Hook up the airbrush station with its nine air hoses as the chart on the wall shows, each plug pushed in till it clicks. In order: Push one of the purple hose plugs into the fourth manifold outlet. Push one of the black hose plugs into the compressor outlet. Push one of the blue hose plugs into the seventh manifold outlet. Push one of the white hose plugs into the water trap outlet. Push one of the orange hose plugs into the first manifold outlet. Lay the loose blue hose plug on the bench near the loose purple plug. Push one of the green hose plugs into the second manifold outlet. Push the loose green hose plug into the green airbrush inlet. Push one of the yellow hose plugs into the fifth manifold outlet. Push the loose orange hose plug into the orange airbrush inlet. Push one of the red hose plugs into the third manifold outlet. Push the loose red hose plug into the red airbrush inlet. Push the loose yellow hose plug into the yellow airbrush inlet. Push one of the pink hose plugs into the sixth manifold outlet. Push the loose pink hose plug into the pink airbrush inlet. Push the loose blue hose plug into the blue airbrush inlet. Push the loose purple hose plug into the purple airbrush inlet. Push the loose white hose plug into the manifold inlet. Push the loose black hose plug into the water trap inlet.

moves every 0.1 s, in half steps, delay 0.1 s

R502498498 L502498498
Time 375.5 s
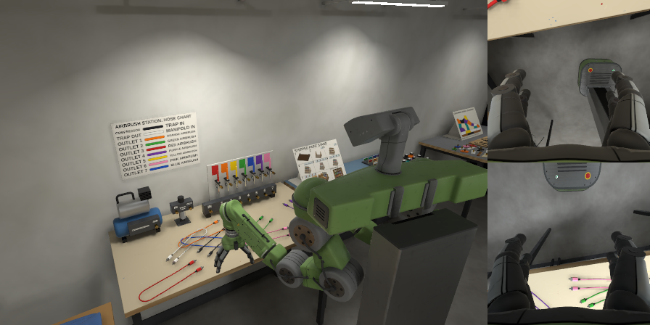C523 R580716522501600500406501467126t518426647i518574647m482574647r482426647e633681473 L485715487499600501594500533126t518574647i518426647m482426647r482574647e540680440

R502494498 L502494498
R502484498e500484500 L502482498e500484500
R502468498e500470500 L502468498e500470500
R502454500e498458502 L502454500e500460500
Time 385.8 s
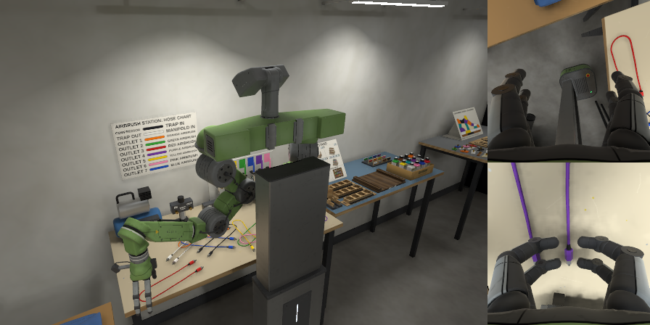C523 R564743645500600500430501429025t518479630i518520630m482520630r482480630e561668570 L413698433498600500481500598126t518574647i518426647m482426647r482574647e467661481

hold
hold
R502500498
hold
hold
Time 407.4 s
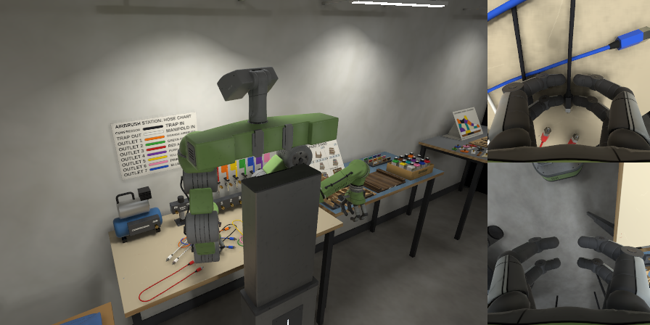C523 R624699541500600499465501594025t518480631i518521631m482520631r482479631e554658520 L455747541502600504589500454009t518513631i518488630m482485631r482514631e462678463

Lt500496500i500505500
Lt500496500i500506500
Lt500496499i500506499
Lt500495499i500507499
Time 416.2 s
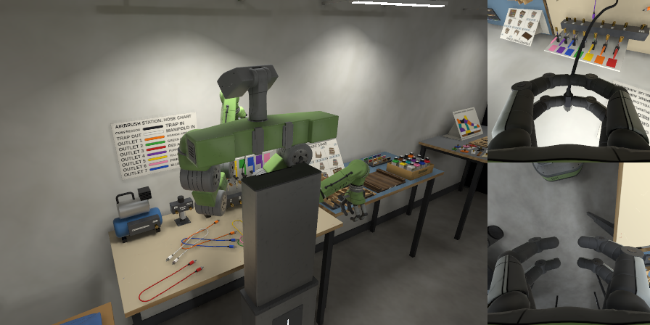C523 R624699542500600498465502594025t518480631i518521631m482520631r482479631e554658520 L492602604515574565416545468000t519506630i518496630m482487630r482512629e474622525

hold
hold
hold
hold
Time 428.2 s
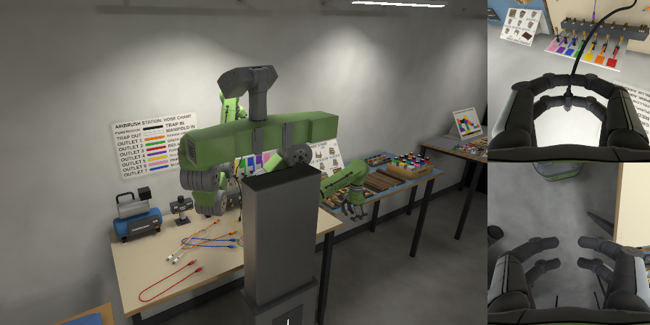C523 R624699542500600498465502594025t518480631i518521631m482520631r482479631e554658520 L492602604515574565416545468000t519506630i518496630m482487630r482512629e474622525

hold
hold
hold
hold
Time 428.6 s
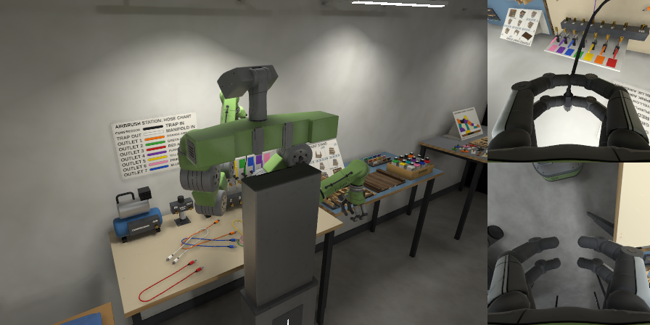C523 R624699542500600498465502594025t518480631i518521631m482520631r482479631e554658520 L492602604515574565416545468000t519506630i518496630m482487630r482512629e474622525

hold
hold
hold
hold
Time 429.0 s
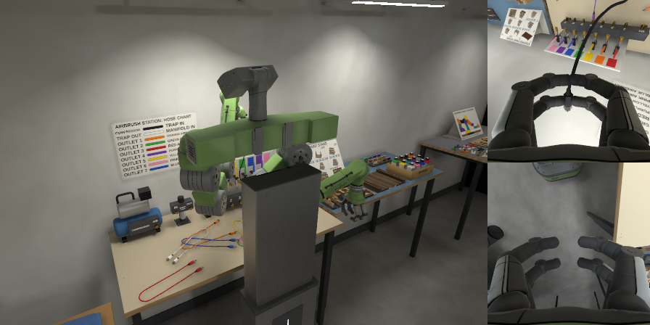C523 R624699542500600498465502594025t518480631i518521631m482520631r482479631e554658520 L492602604515574565416545468000t519506630i518496630m482487630r482512629e474622525

hold
hold
hold
hold
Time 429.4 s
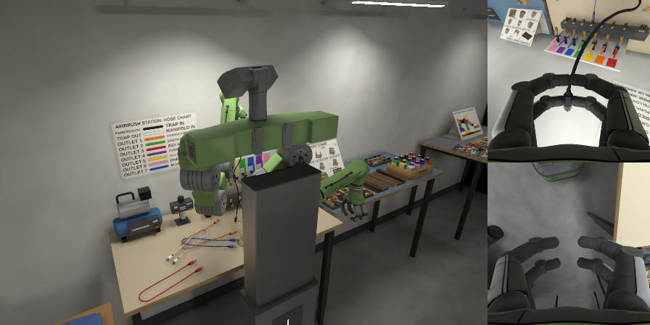C523 R624699542500600498465502594025t518480631i518521631m482520631r482479631e554658520 L492602604515574565416545468000t519506630i518496630m482487630r482512629e474622525

hold
hold
hold
hold
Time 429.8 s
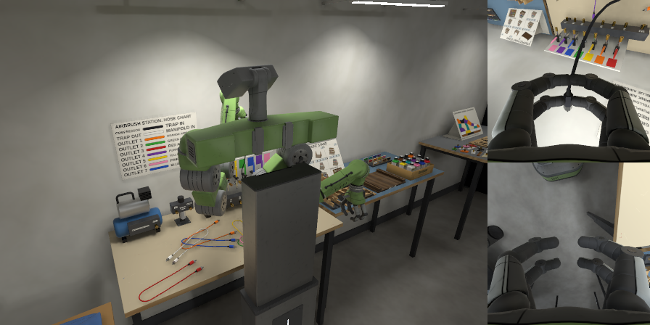C523 R624699542500600498465502594025t518480631i518521631m482520631r482479631e554658520 L492602604515574565416545468000t519506630i518496630m482487630r482512629e474622525

hold
hold
hold
hold
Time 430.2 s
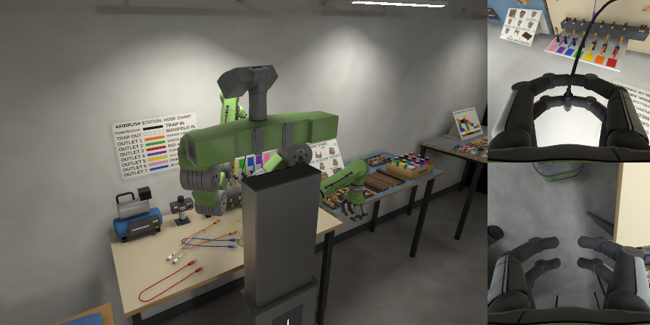C523 R624699542500600498465502594025t518480631i518521631m482520631r482479631e554658520 L492602604515574565416545468000t519506630i518496630m482487630r482512629e474622525

hold
hold
hold
L490498492
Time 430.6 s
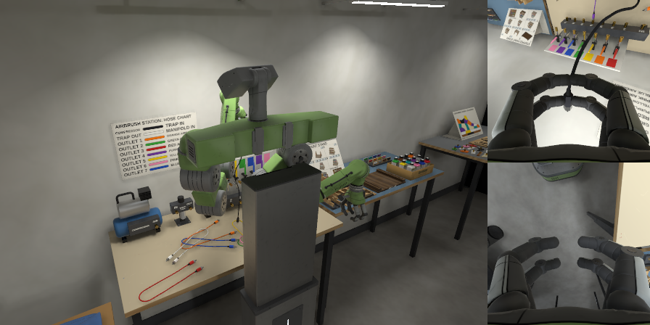C523 R624699542500600498465502594025t518480631i518521631m482520631r482479631e554658520 L492602604515574565416545468000t519506630i518496630m482487630r482512629e474622525

L480496486502498502500
Re500502500 L466494477504498504500e486504480
L455492471508498504500
L447492469510496506500
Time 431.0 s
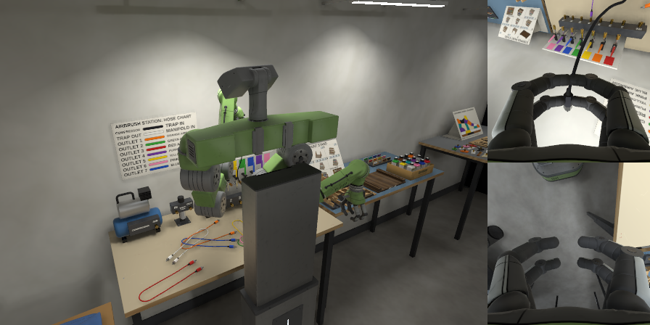C523 R624699542500600498465502594025t518480631i518521631m482520631r482479631e554658520 L488602602514574566416544468000t519506630i518496630m482487630r482512629e472623523

L443494469512496506500
Re500498500 L443494467514496506500e478536492
L443492467518496508500
L435492465520494510500
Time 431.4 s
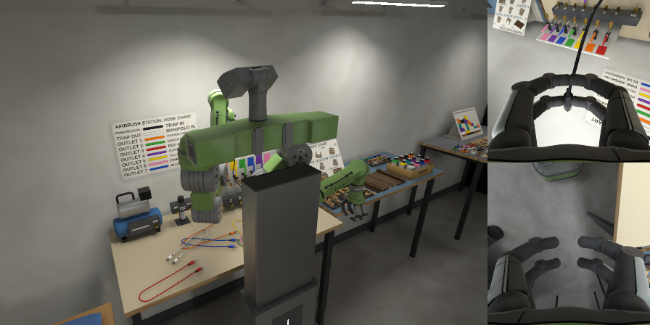C523 R624699542500600498465502594025t518480631i518521631m482520631r482479631e554658520 L476600596509567573415544470000t519506630i518496630m482487630r482512629e467629519

L425492459522492514500
L411490448524490518500
L399488442526488523500
L393488442521486526500
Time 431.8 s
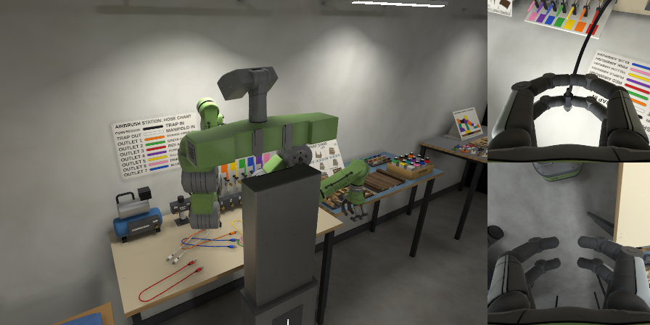C523 R624699542500600498465502594025t518480631i518521631m482520631r482479631e554657520 L459598588499554584412540473000t519506630i518496630m482487630r482512629e461639515

L391488446517482530500
L391488450511480532500
L389490452505480532500
L389494452495478530500
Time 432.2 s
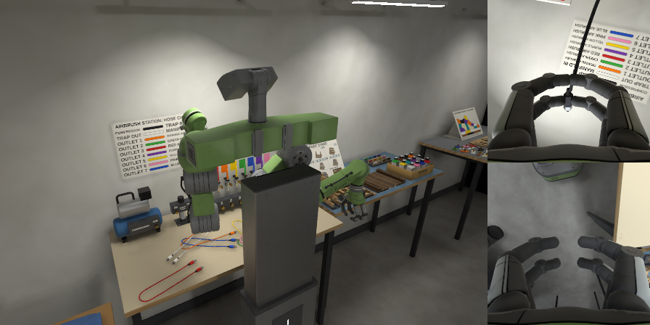C523 R624699541500600499465501594025t518480631i518521631m482520631r482479631e554657520 L436595577479539590409525467000t519506630i518496630m482487630r482512629e452648511

L389500448489478528500
L391504442485478528500
L395506438483478526500
L399508432482478524500
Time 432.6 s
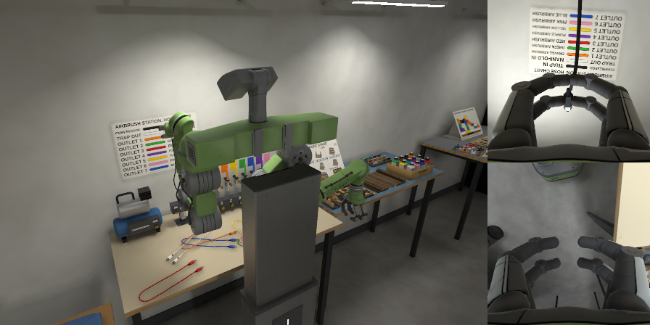C523 R624699542500600498465502594025t518480631i518521631m482520631r482479631e554657520 L411595566458537583412503453000t519506630i518496630m482487630r482512629e442649507

L401508428480478524500e469502467
L406508420480476524500e475504463
L412508414478478522500e471506467
L422508412478478520500e471504471
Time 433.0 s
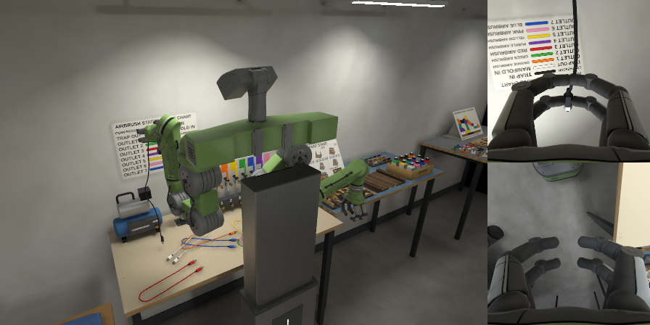C523 R624699542500600499465502594025t518480631i518521631m482520631r482479631e554657520 L390597551439539569421481442000t519506630i518496630m482487630r482512629e434650500

L430506417478480518500e481504468
L443506425480482514500
L455504433484484510500
L463502439486486510500
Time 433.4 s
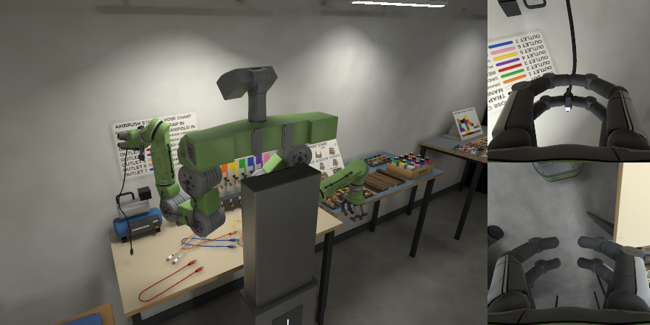C523 R624699542500600499465501594025t518480631i518521631m482520631r482479631e554657520 L374599533426540554433462436000t519506630i518496630m482487630r482512629e429651493

L469502443486488508500
L475508448486490506500
L479516452486490502500
L487538464486494494500e516512478
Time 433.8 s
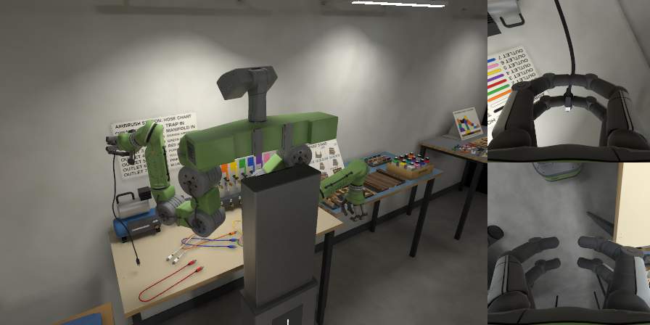C523 R624699542500600499465502594025t518480631i518521631m482520631r482479631e554657520 L367600521419541543441451436000t519506630i518496630m482487630r482512629e427651488

Re500500500 L496564476486496484500e532516477
L504590484485498474500
L510606492483498468500
L514612502483500464500
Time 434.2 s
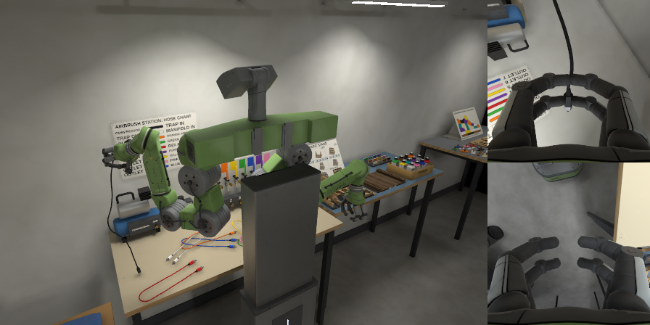C523 R624699541500600499465501594025t518480631i518521631m482520631r482479631e554657520 L365617514425556535436452440000t519506630i518496630m482487630r482512630e435656482

L518614510487502462500
L524610522489502462500
L529608535489502462500
L533604539489504462500i500525479
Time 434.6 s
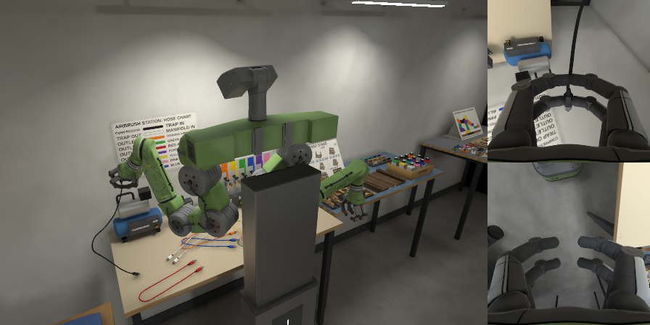C523 R624699541500600499465502594025t518480631i518521631m482520631r482479631e554657520 L369639517441576529425463444000t519506630i518496630m482487630r482512630e442658480

L535606541489504462500e514504502
L533606541487502462500
L531608541485500464500
L533608541483500466500
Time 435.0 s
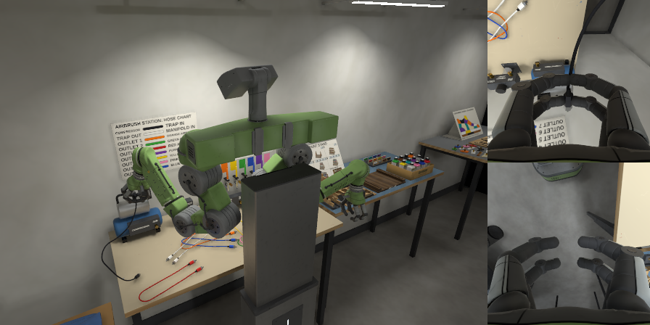C523 R624699541500600499465502594025t518480631i518521631m482520631r482479631e554657520 L378665527469593520416483449000t519506630i518496630m482487630r482512630e446659481

L533608543481502466500
L533608543479502468500
L535608543479500470500
L533606541484500480500
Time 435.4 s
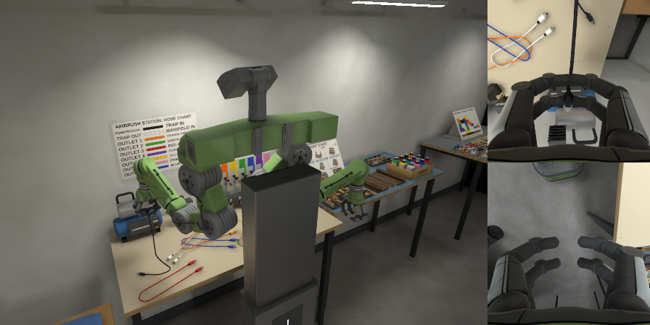C523 R624699541500600499465501594025t518480631i518521631m482520631r482479631e554657520 L385687535490599507413495451000t519506630i518496630m482487630r482512630e444658485

L529602541492500490500
Re500502500 L517596540e502530512
L501588540
L487580540
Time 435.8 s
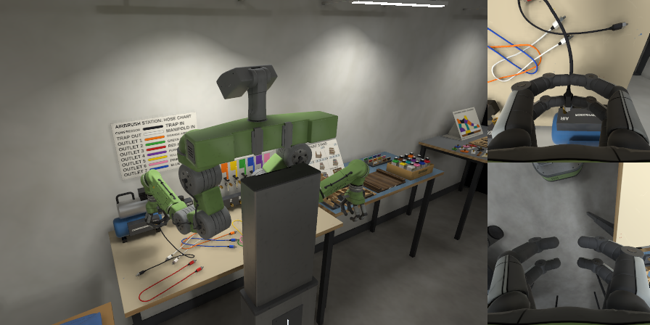C523 R624699542500600498465502594025t518480631i518521631m482520631r482479631e554658520 L391712545502600497413500450000t519506630i518496630m482488630r482512630e442665491

L477572542m500525482
L473562543
L471554543
L473540541
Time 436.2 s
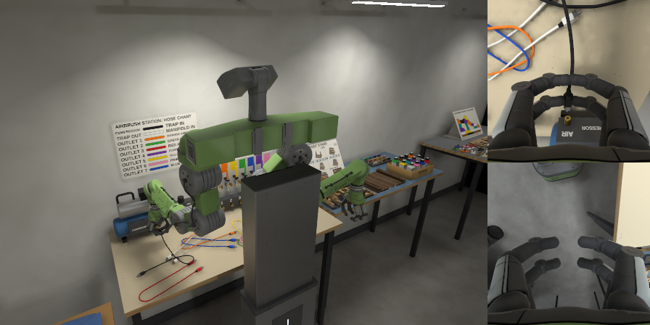C523 R624699542500600499465502594025t518480631i518521631m482520631r482479631e554658520 L387728554502600497413500451000t519506630i518496630m482488629r482512630e437668498

L475526538
L481512526
L488504516
L494500506
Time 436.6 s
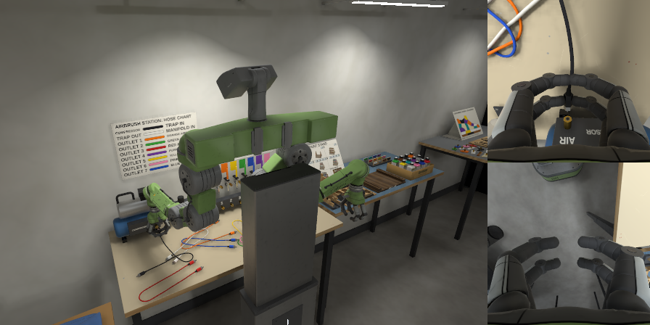C523 R624699542500600498465502594025t518480631i518521631m482520631r482479631e554658520 L383733562501600498413500451000t519506630i518496630m482488630r482512630e433666504

L498498502
hold
hold
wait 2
L500498500
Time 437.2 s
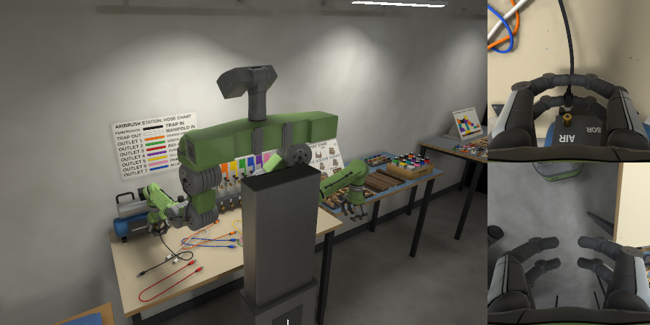C523 R624699542500600498465502594025t518480631i518521631m482520631r482479631e554658520 L382734562501600499413500451000t519506630i518496630m482488630r482512630e433666504

hold
hold
L502498498
hold
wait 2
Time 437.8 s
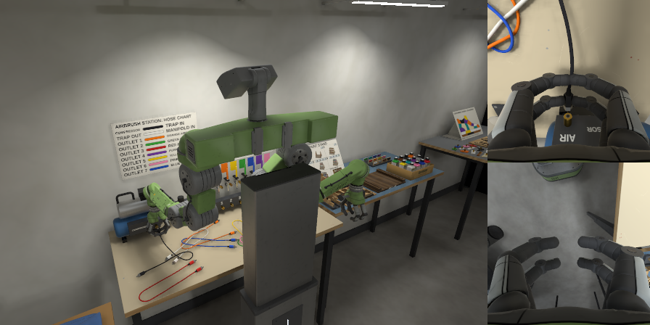C523 R624699542500600498465502594025t518480631i518521631m482520631r482479631e554658520 L383733563501600499413500451000t519506630i518496630m482488629r482512630e433666504

hold
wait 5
L496498506
L490498514
L490498516
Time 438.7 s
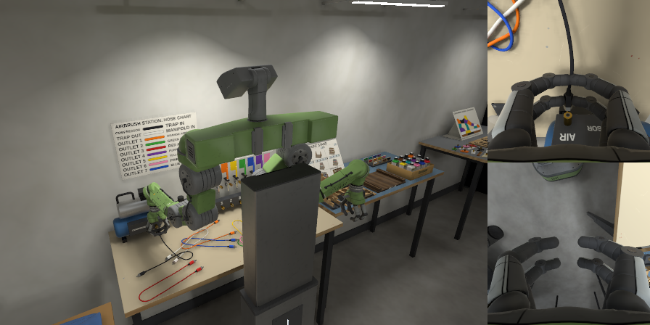C523 R624699542500600499465502594025t518480631i518521631m482520631r482479631e554658520 L382733564501600499413500451000t519506630i518496630m482488629r482512630e432666505

L492498512
L494498512
L492498514
L490498516
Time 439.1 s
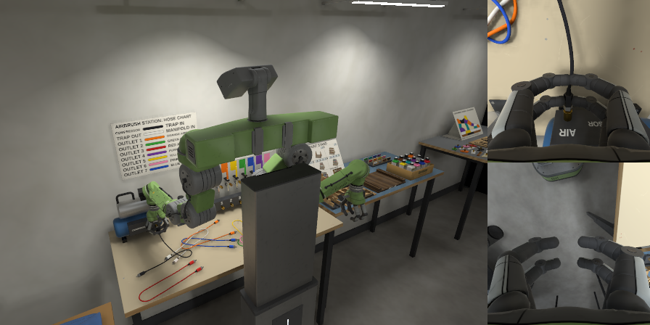C523 R624699541500600499465501594025t518480631i518521631m482520631r482479631e554658520 L380733566501600498413500451000t519506630i518496630m482488629r482512630e430664508

L490498518
L490498518
L490498516
hold
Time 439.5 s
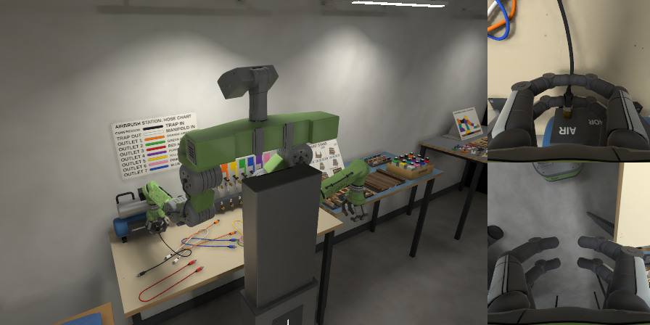C523 R624699541500600499465501594025t518480631i518521631m482520631r482479631e554658520 L380733567501600498413500451000t519506630i518496630m482488629r482512629e429663509

L490498516
hold
hold
L494496510
L496496506
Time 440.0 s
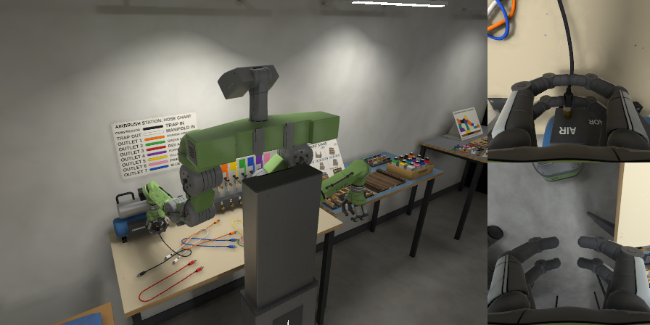C523 R624699541500600499465501594025t518480631i518521631m482520631r482479631e554658520 L380733567500600499413500451000t519506630i518496630m482488629r482512630e428663509

L500496500
L502496494
hold
hold
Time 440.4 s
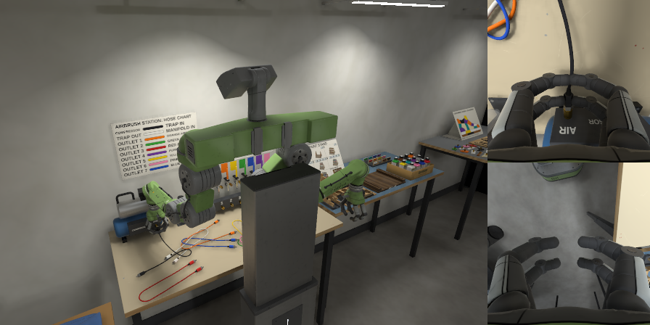C523 R623699542500600498465502594025t518480631i518521631m482520631r482479631e554658520 L380733567500600499413500451000t519506630i518496630m482488629r482512630e430664508

hold
L502498496
Lr500474481
L502498496
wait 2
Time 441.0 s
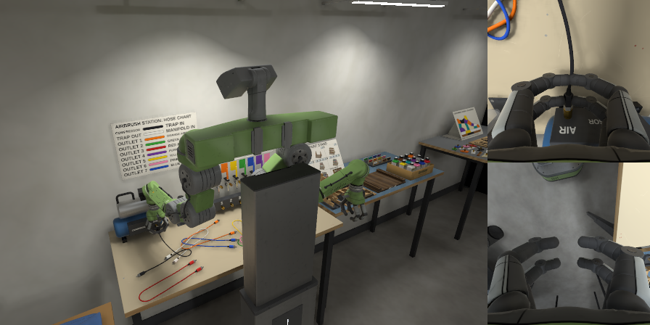C523 R624699542500600498465502594025t518480631i518521631m482520631r482479631e554658520 L380733567501600499413500451000t519506630i518496630m482488629r482512630e430664508

R494504512500502500500 L502498494
R485508532 L502498492t499488491i500519485m500520487r500479486
R473514561500506500500 Lt499501497i500502495m500507495r500493495
R462520585500508500500 Lt500512501i500487500m500495500r500506500
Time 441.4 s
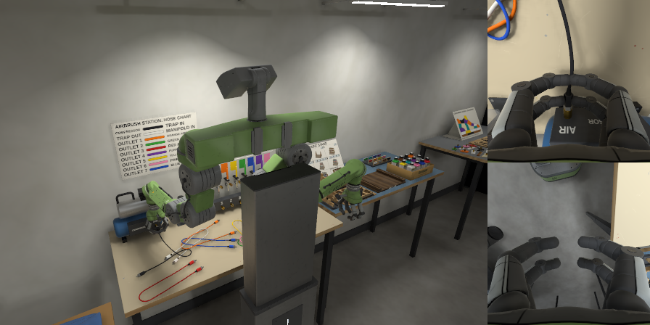C523 R621700547501600498466502594025t518480631i518521631m482520631r482479631e553659520 L380733567501600499413500451000t519506630i518496630m482488630r482512630e430664508

R454522597502510500500 L502500494t500514502i500484501m500492501r500509501
R448518603502510500500 Lt500514502i500484501m500490502r500510502
R440516603502510502500e506514518 L500496500t500506500i500491501m500494501r500506501
R436516605502510502500e506506522 L500492500t500501499i500497500
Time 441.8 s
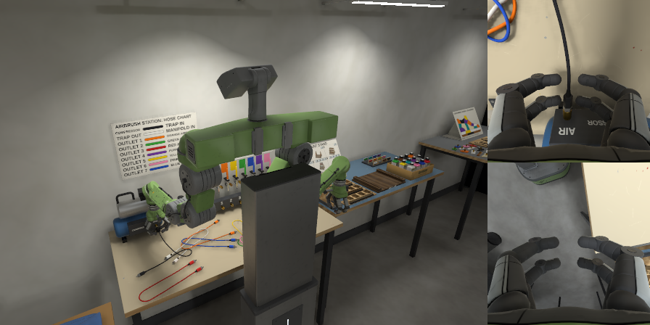C523 R611705569501600498473503596025t518480631i518521631m482520631r482479631e554664523 L380733566501600499413500451025t519522631i518480631m482480631r482520631e430664508

R432514603502510500500 L504482494i500501500
R430512597502510500500 L508472484m500501500
R422512588504510502500 L515462468500498500500
R414512580504510502500 L523458452500494498500
